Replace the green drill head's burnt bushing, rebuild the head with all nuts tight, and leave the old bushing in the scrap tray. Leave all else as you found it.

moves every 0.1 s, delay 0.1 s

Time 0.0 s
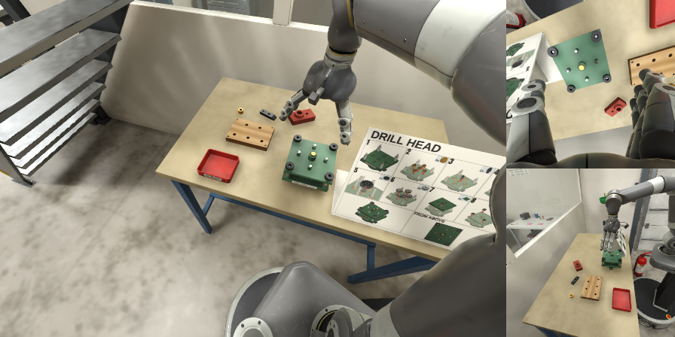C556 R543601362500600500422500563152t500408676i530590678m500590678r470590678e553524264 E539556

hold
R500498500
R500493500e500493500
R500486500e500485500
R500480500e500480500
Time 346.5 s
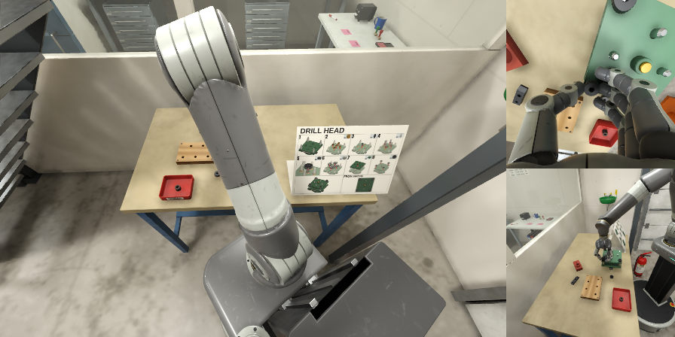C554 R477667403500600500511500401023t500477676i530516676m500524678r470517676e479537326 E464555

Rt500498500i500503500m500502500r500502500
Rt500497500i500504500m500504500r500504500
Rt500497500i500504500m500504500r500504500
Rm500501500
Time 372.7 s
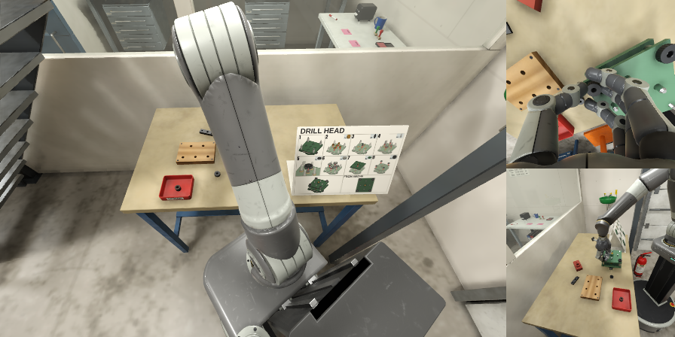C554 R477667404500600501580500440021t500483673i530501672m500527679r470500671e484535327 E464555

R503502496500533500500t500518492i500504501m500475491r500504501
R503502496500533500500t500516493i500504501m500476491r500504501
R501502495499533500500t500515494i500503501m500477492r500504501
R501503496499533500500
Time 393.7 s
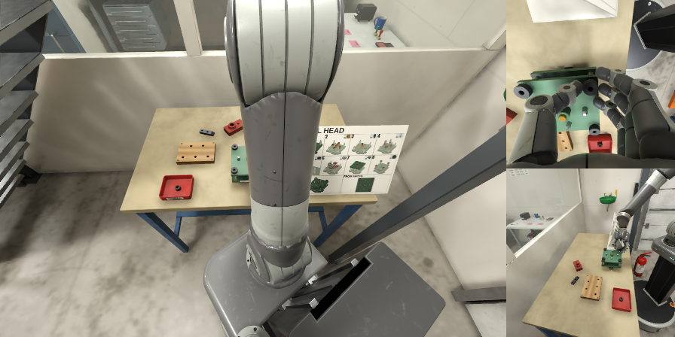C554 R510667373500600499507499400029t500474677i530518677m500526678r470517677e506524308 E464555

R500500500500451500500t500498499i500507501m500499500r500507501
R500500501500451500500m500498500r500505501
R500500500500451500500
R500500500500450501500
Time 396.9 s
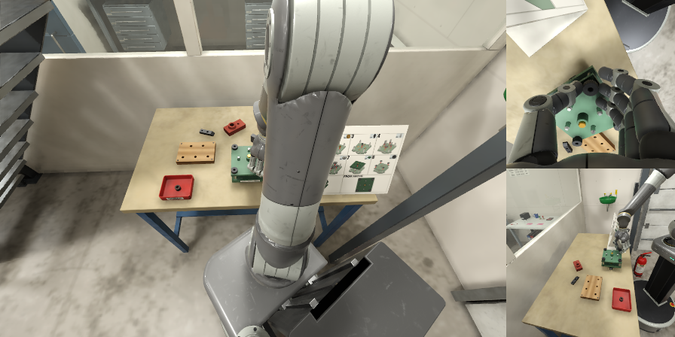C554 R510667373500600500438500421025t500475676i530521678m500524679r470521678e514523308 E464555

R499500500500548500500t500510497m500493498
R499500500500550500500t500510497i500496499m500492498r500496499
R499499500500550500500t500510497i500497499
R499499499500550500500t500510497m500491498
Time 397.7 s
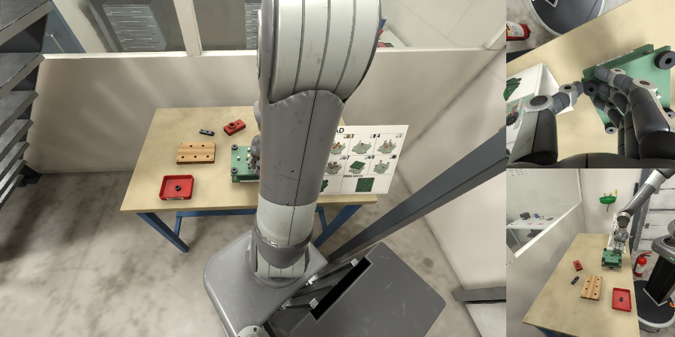C554 R510667373500600500417500556023t500477675i530515676m500523679r470516676e512524308 E464555

R499500500500550500500
R499500500500549500500
R498500501500549500500e501500499
R499500501500549499500
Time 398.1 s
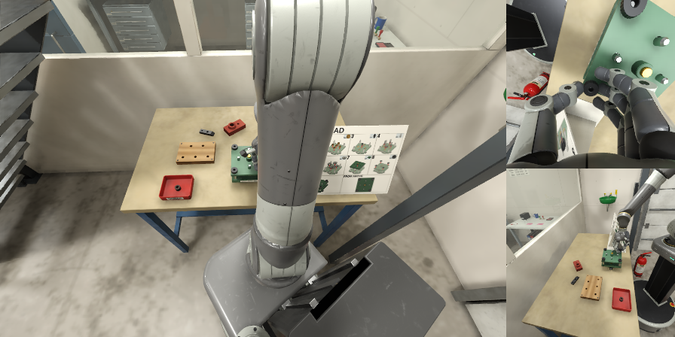C554 R510667373500600500479500598023t500477675i530515676m500523678r470516676e511524308 E464555

R499499501500549499500
R499500501500549500500
R499500501500550500500
R499499501500550500500
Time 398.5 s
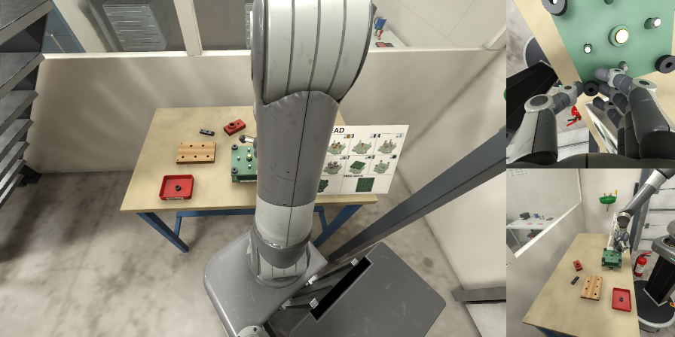C554 R510667373500600499552500585023t500477675i530515676m500523678r470516676e510523308 E464555

R500500501501549500500
R500500501501549500500t500510497i500499500m500489497r500499500
R500499501500549500500
R500500501500549500500
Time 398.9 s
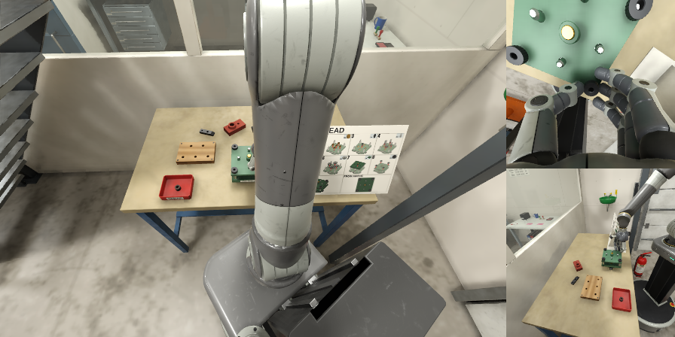C554 R510667373500600500597500526023t500477675i530515676m500523678r470515676e509523308 E464555

R500500501500549500500
R501499500500550500500t500509497
R501500500500550500500t500508497i500501500m500490497r500501500
R500500500500549500500t500506498m500491498
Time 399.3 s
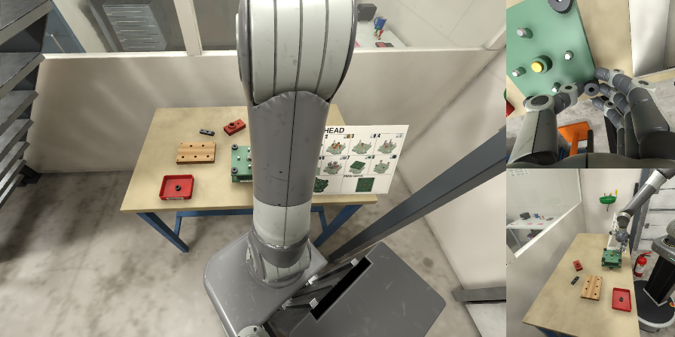C554 R510667373500600500583500444023t500478676i530514676m500523679r470515676e507524308 E464555

R500500500500549500500i500502501
R500500499500549500500m500490497r500501501
R500500499500550500500
R500500499500550500500
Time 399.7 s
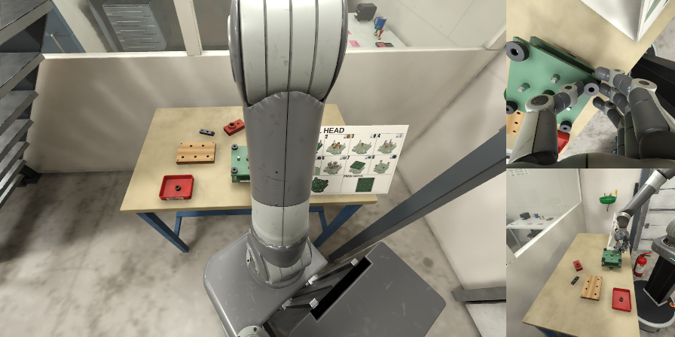C554 R510667373500600500521500402023t500477676i530516677m500523679r470516677e505524308 E464555

R500500499500540500500t500503499m500495499
R500500499500520500500t500501500m500499500r500499499
Rt500499500i500501500m500502500r500501499
Rt500498500i500503500m500503500r500503500
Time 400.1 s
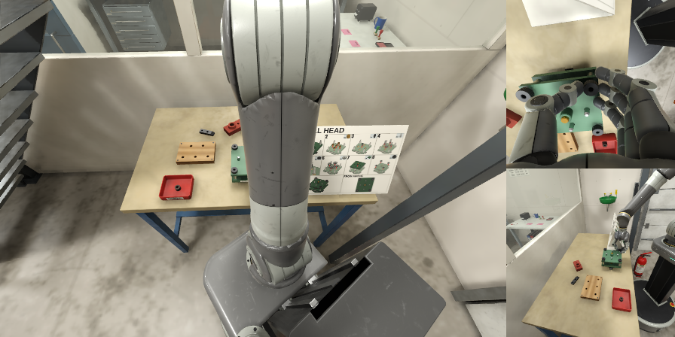C554 R510667373500600500484500401025t500475676i530516677m500524679r470516676e504524308 E464555

Rt500497499i500505500m500504500r500505500
R500500500t500497499m500504500r500505500
Rt500497500i500503500
Rt500498500i500504500m500501500r500503500
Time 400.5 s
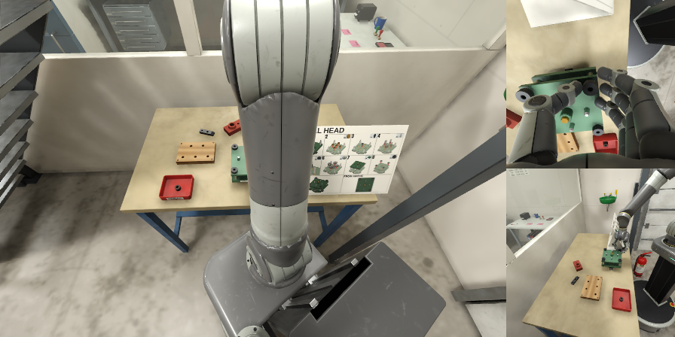C554 R510667373500600500485500401031t500473676i530520677m500528679r470520676e504524308 E464555

R500500500500490500500t500499500i500504500m500499499r500503501
R500500500500470500500i500504501r500504501
R500500500500455500500i500503501r500503501
R500500500500450500500m500499500
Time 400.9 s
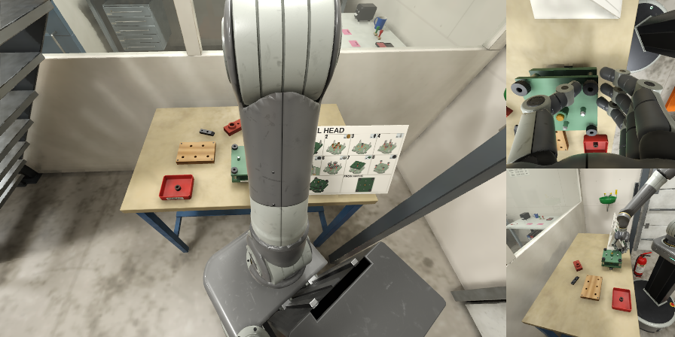C554 R510667373500600500515500401032t500472676i530524677m500527678r470524677e505524308 E464555

R500499500500450500500r500501501
R500499500500450500500i500501500
R500500500500451500500
R500500500500452500500
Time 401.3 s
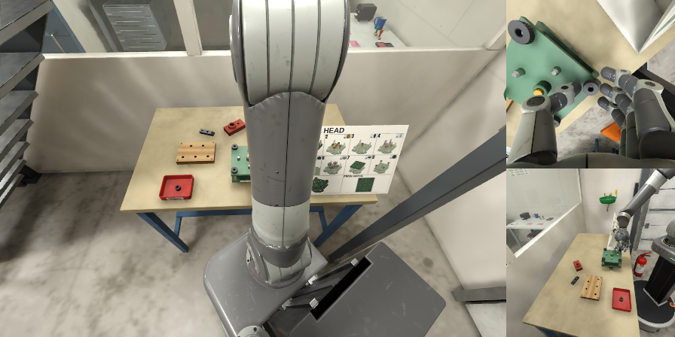C554 R510667373500600500580500440031t500472676i530526678m500526678r470526678e507524308 E464555

R500500500500452500500
R500500500500452500500
R500500500500452500500
R500500500500452501500
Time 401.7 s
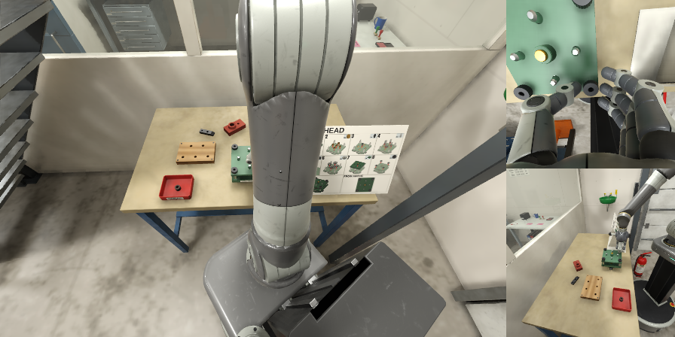C554 R510667373501600500598499519031t500472676i530526678m500526678r470526678e508524308 E464555

R500500500500452501500
R500500500500452500500
R500500500500452500500
R500500500500452500500
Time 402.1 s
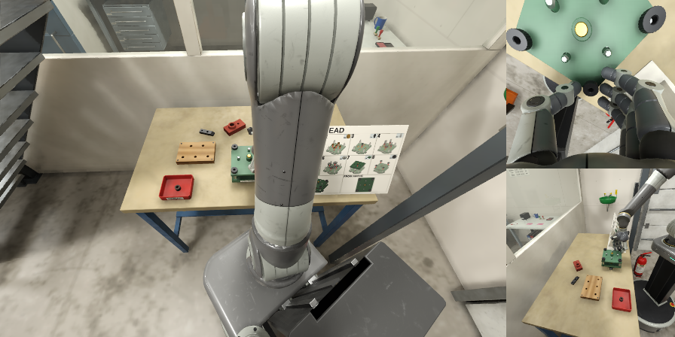C554 R510667373500600500560500580031t500472676i530526678m500526678r470526678e509523308 E464555

R500499500500452500500
R500499500500452500500
R500500500500452500500
R500500500500452500500
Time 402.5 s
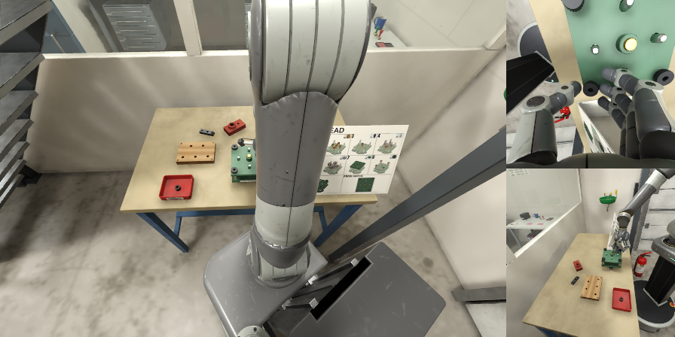C554 R510667373500600500489500599031t500472676i530526678m500526678r470526678e511523308 E464555

R500500500500452500500
R500500500500451500500
R501500500500451500500e506500502
R501500500500452500500
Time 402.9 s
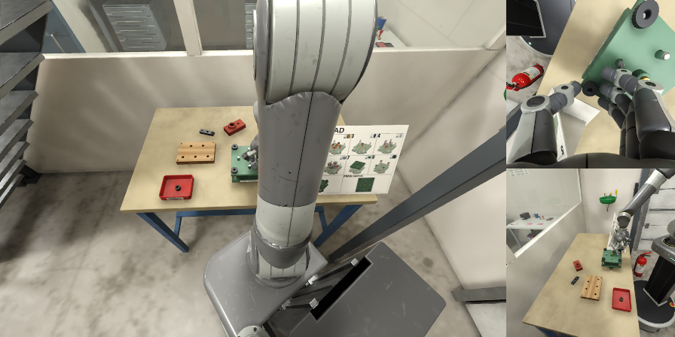C554 R510667373500600500431500572031t500472676i530526678m500526678r470526678e512523308 E464555

R500500500500452500500
R499500500500452500500
R500500500500452500500
R501500500500452500500
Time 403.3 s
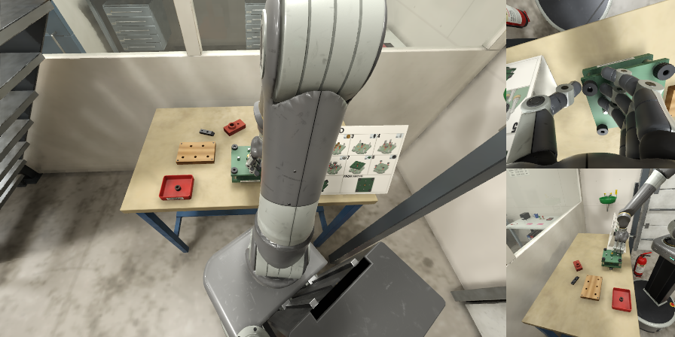C554 R510667373500600500400500507031t500472676i530526678m500526678r470526678e514523308 E464555

R500500500500452500500
R500500500500452500500t500504500i500495500m500495500r500495500
R500500500500452500500
R500500500500456500500t500504500m500495500r500495500
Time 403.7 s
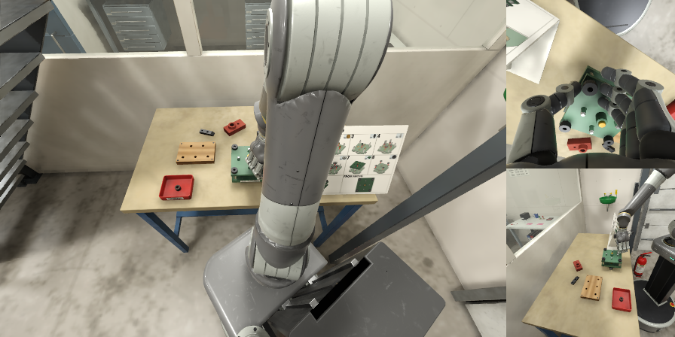C554 R510667373500600500422500437028t500473676i530524678m500524678r470524678e515524308 E464555

R500500500500474500500t500499500i500501500m500499500r500499500
R500500500500497500500t500504499i500499499m500497499r500498499
R500500500500523500500t500508497i500497499m500495498r500497498
R500500500500542500500t500511496i500495498m500493497r500495498
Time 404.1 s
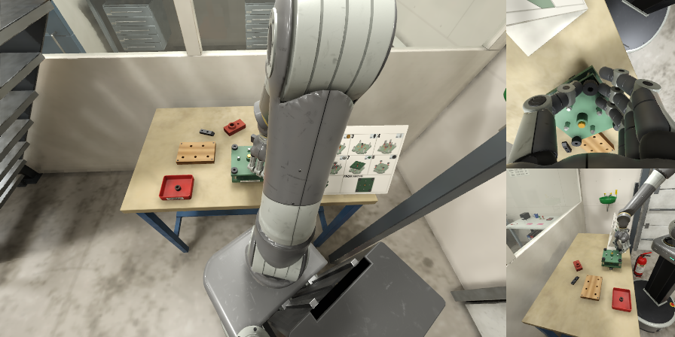C554 R510667373500600500434499425024t500475675i530521677m500523678r470520677e515524308 E464555

R500500500500548499500
R500500499500550499500t500510497i500497499m500493498
R499499499500550500500r500498500
R499499499500550500500
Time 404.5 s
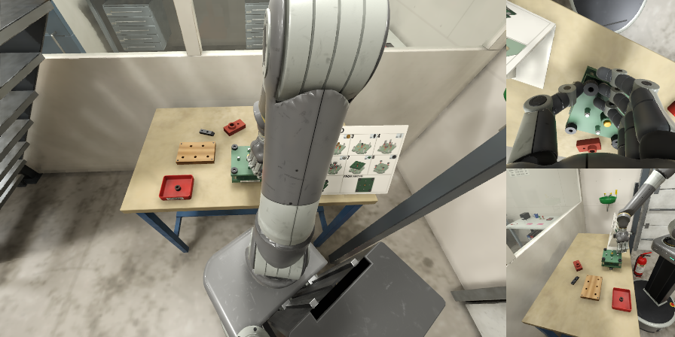C554 R510667373500600500402500482023t500476675i530517676m500523678r470516676e513524308 E464555

R499500499500549500500i500499500m500492498
R499500499500549500500i500499500r500499500
R498499500500549500500m500491498
R498499500500550500500i500499500
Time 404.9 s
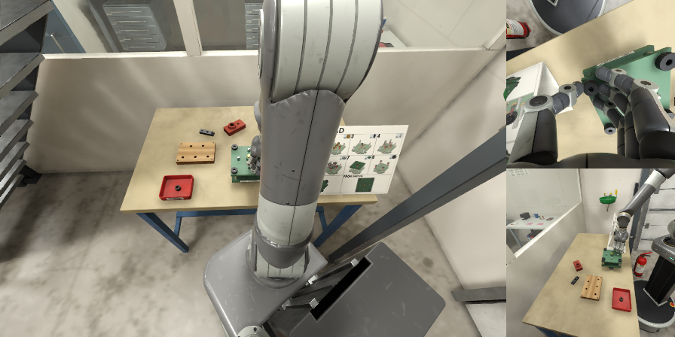C554 R510667373500600500416500554023t500477675i530516676m500523678r470515676e512524308 E464555

R498500500500550500500t500510497
R499500500500549500500
R499500500500549500500
R498500501500549500500i500499500r500499500
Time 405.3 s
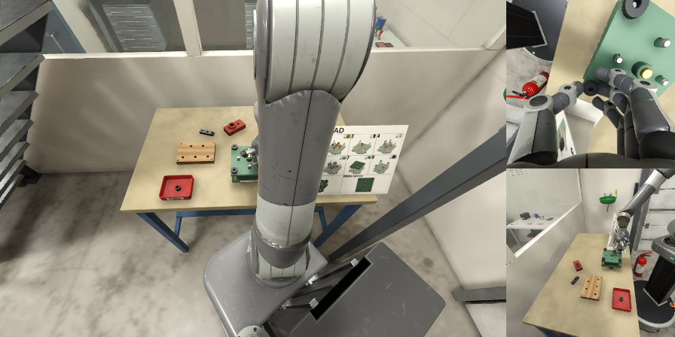C554 R510667373500600500486500599023t500477675i530516676m500523678r470515676e511524308 E464555

R499500501500550500500
R499500501500550500500
R499500501500549500500
R499500501500549500500
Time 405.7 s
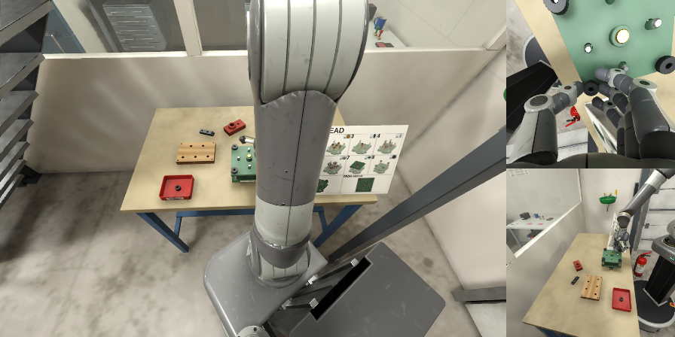C554 R510667373500600500558500581023t500477675i530515676m500523679r470514676e509524308 E464555

R499500501500549500500t500510497m500490497
R500500501500549500500e500500501
R500500501500550500500
R500500501500550500500
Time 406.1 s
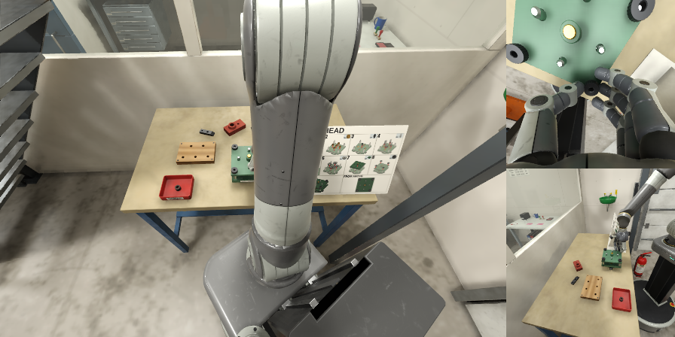C554 R510668373500600500596500528023t500477675i530515676m500523679r470514676e509524308 E464555

R500500501500549500500
R500500501500549500500
R501500500500550500500t500508497
R501500500500550500500i500500501
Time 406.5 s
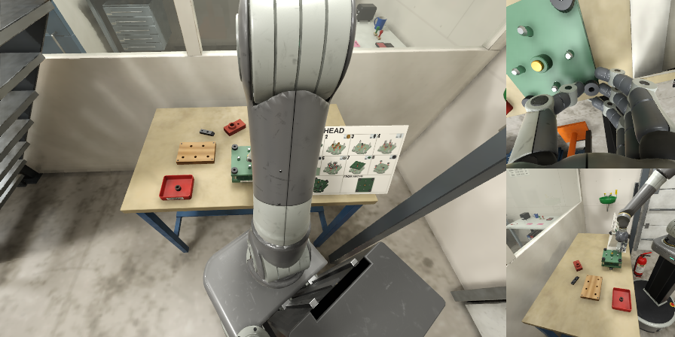C554 R510668373500600500589500454022t500478675i530515676m500523679r470514676e507524308 E464555

R500500500500549500500t500507498
R500500500500549500500
R500500499500549500500
R500500499500550500500t500507498m500490497r500501500
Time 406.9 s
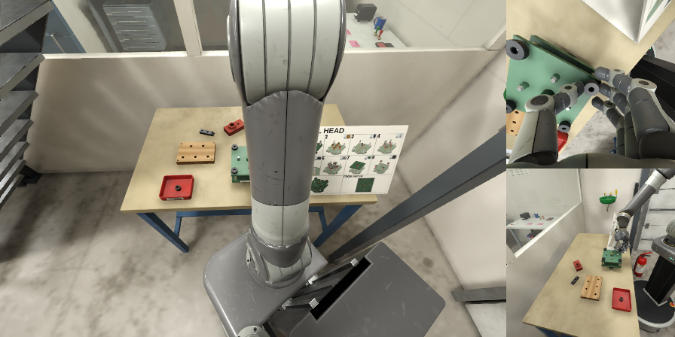C554 R510668373500600500532500405023t500477676i530515677m500523679r470514676e505524308 E464555

R500500499500542500500t500504499m500494499
R500500499500522500500t500501500m500499500r500500501
R500500499500506500500t500499500i500501500m500502500r500501500
Rt500498500i500503500m500503500r500502500
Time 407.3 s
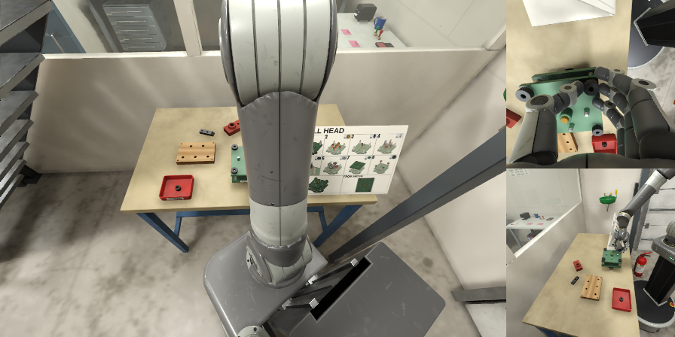C554 R510667373500600500484500401024t500476676i530515677m500523679r470514677e504524308 E464555

Rt500497499i500505500m500504499r500504499
Rt500496500i500505500m500504500r500505500
Rt500496499m500502500
Rt500498500
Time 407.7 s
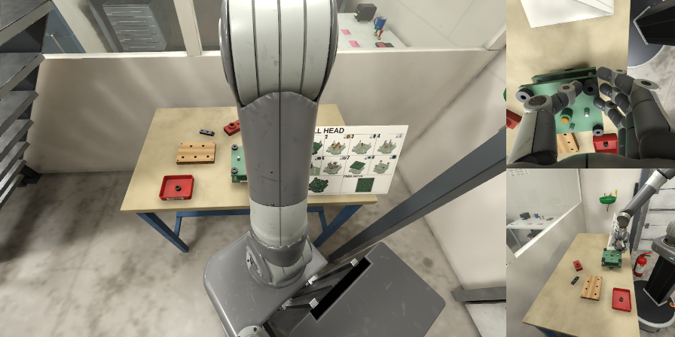C554 R510668373500600500484500401031t500473676i530520677m500527679r470518676e504524308 E464555

R500500501500492500500i500502500r500502500
R500500501500472500500t500501500i500504501m500499500r500505501
R500500500500456500500i500504501r500505501
R500500500500450500500i500504501
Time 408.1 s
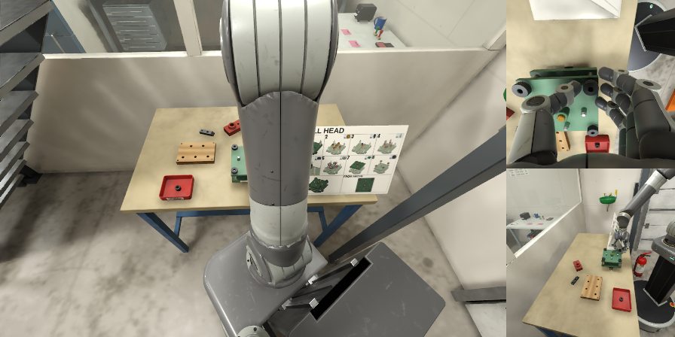C554 R510668373500600500522500403032t500472676i530523677m500527679r470523677e505524308 E464555

R500500500500449500500r500503501
R500500500500450500500
R500500500500451500500
R500500500500452500500
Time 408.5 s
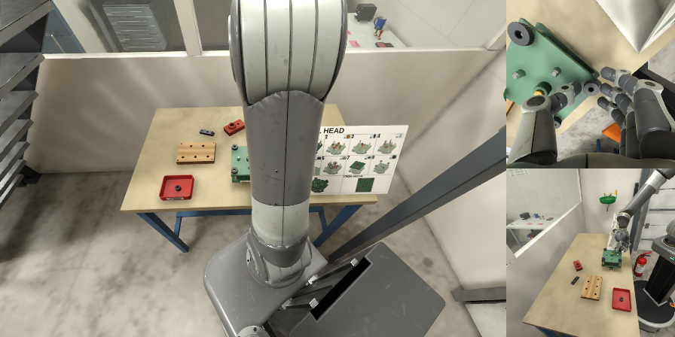C554 R510668373500600500578500438032t500472676i530525678m500527679r470525678e506524308 E464555

R500500500500452500500
R500500500500452500500
R500500500500452500500t500500501
R500500500500452500500
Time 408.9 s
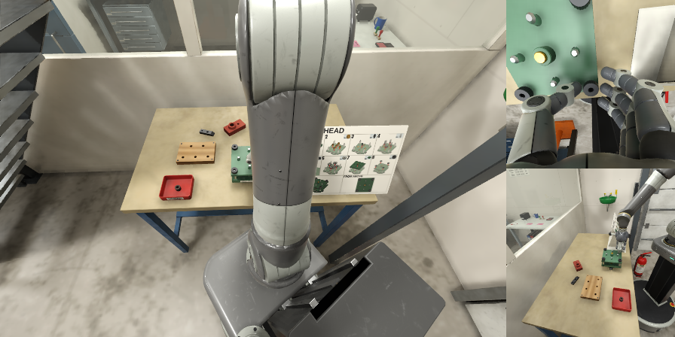C554 R510668373500600500600500507031t500472676i530525678m500527679r470525678e508524308 E464555

R500500500500451500500
R500500499500451500500t500499500
R500500499499452500500
R500500500500452500500
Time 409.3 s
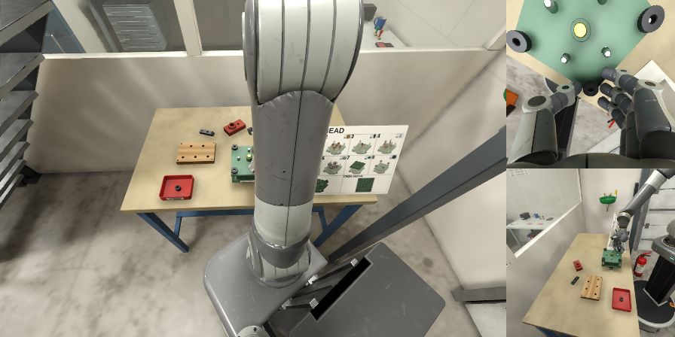C554 R510667373500600500568500573031t500472676i530525678m500527679r470525678e509524308 E464555

R500500501500452500500
R501500500500452500500
R500500500500452500500
R500500500500452500500
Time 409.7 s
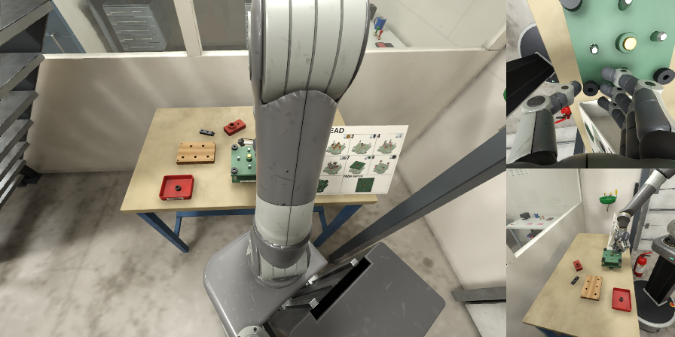C554 R510667373500600500491500600032t500471676i530525678m500527679r470525678e510523308 E464555

R500500500500452500500
R500500500500452500500
R500500500500452500500
R500500500500452500500
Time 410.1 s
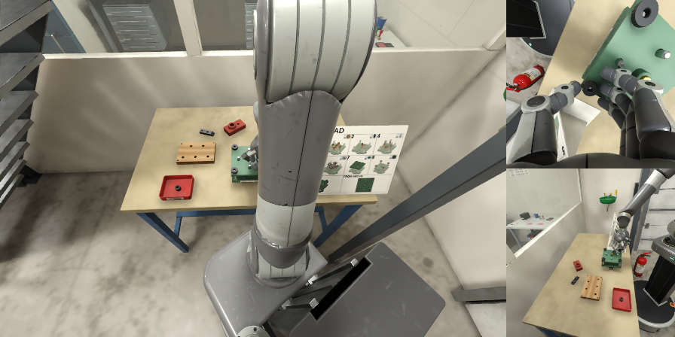C554 R510667373500600500426500567032t500471676i530525678m500527679r470525678e512523308 E464555

R500500500500452500500
R500500500500452500500
R500500500500451500500e506501501
R500500500500452500500
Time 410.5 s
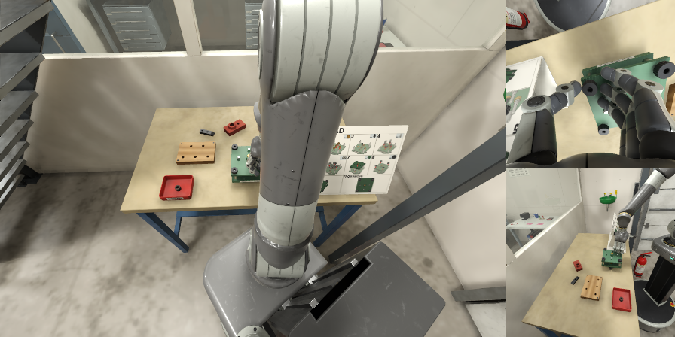C554 R510667373500600500400500509032t500471676i530525678m500527679r470525678e513524308 E464555

R501500500500452500500
R500500500500452500500t500505500i500495500m500494499r500495500
R500500500500452499500
R500500500500455500500t500505500m500494500
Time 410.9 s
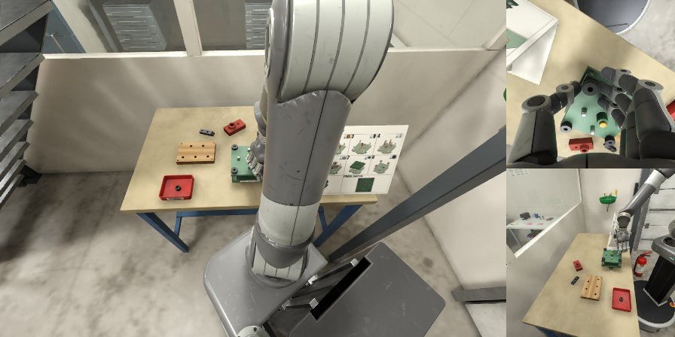C554 R510667373500600500427500432026t500474676i530522678m500523678r470522678e515524308 E464555

R500500500500472500500t500501500i500501500m500499500r500501500
R500500500500495500500t500505498i500500499m500498499r500500499
R499500500500520500500i500499499m500497498r500499499
R499500500500540500500t500508497i500496499m500495498r500496499
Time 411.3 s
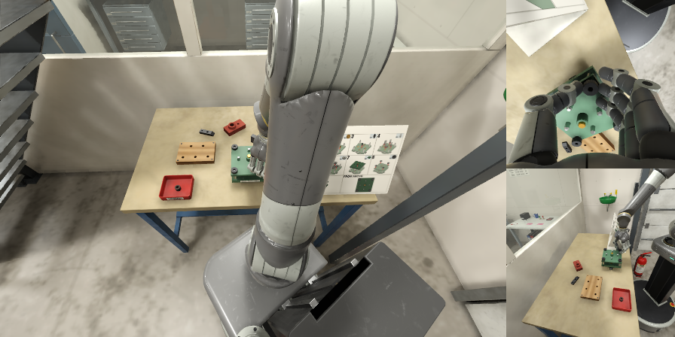C554 R510667373500600500441500420025t500475676i530522677m500523678r470522677e515524308 E464555

R500500500500548500500m500494499
R500500499500550500500t500508498i500497500m500494499r500497500
R500500499500550500500t500509498i500498500r500498500
R499500499500549500500t500510497i500498500m500493498r500498500
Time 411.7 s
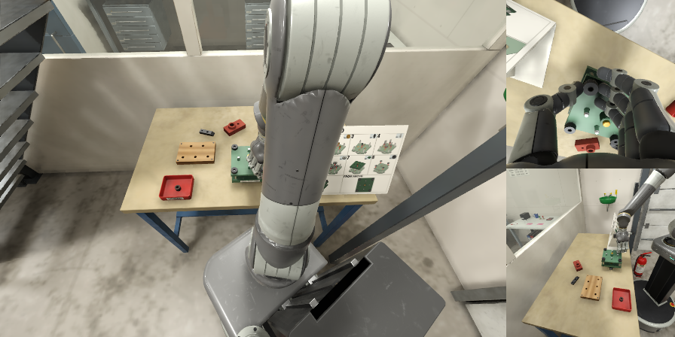C554 R510668373500600500402500480023t500476676i530518677m500523678r470518677e514524308 E464555

R499500499500549500500t500510497m500492498
R499500499500550500500t500511496i500498499r500498499
R499500500500550500500t500512496i500498499m500491497r500498499
R499500500500549500500
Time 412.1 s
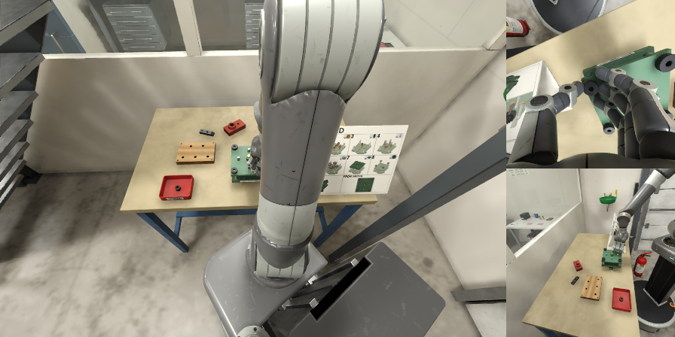C554 R510668373500600500415500553023t500477676i530516676m500523678r470516676e512524308 E464555

R498500500500549500500
R498500500500549500500t500511496
R498500501500550500500
R499500501500550500500
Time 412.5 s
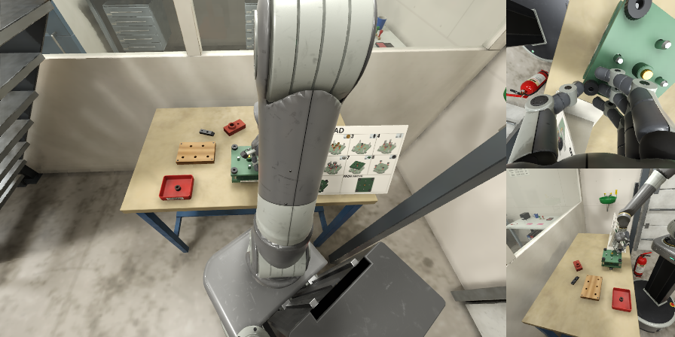C554 R510668373500600500475500597023t500477676i530515676m500523678r470515676e511524308 E464555

R499500501500549500500
R499500501500549500500
R499500501500550500500
R499500501500550500500
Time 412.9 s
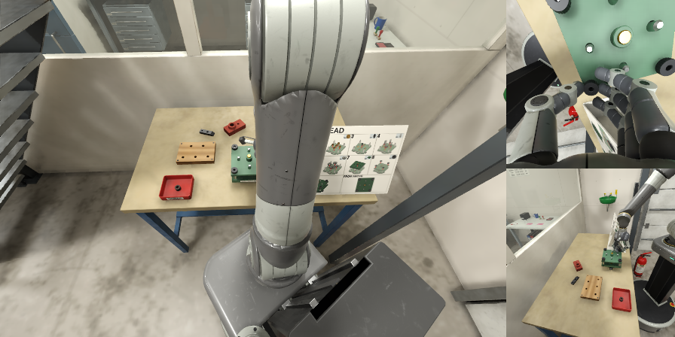C554 R510668373500600500549500587023t500477676i530515676m500523678r470515676e509524308 E464555

R499500501500549500500
R500500502500549500500
R500500502500549500500
R500500502500550500500e500500500
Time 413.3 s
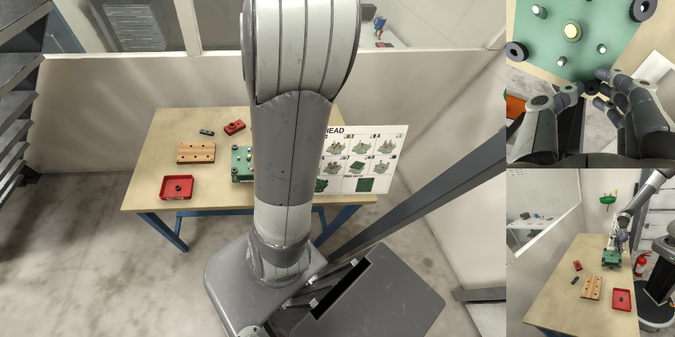C554 R510668373500600500598500521023t500478675i530515676m500524678r470515676e508524309 E464555

R501500501500550500500
R501500501500549500500
R501500501500549499500
R501500500500550499500
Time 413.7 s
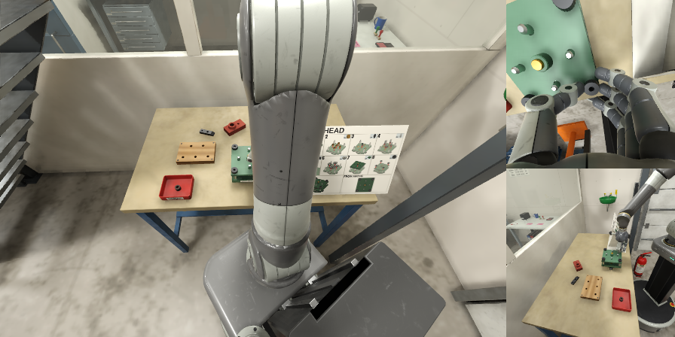C554 R510667373500600500585500447023t500478675i530515676m500524678r470515676e507524309 E464555

R501500500500550500500
R501500500500550500500
R501500499500549500500
R501500499500549500500
